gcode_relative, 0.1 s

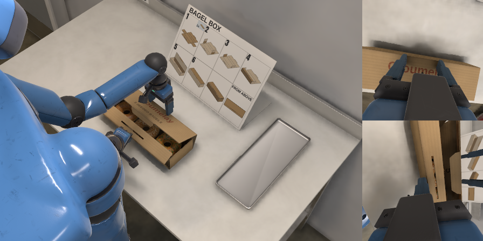R 433 131 62, 62 30 -73, 76 -1 65, 0. L 608 133 90, 6 0 -100, -2 -100 0, 80. Base. Camera -82 -586 1356, 44 39 -81, 67 -74 0

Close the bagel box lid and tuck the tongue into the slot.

T1 G91 G1 X2.2 Y0.0 Z0.6
T2 G91 G1 X-0.7 Y0.2 Z0.0
